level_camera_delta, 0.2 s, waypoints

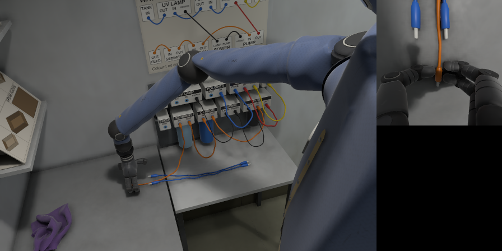R -365 1120 1013, 1 100 -5, 12 -5 -99, 17, tips 0 -20 158, 15 19 160, -15 19 160. Base. Camera 1883, -6 61 79, 100 9 0

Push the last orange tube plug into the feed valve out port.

R501503499500500500492t500504501i500495500m500495500 B500500500
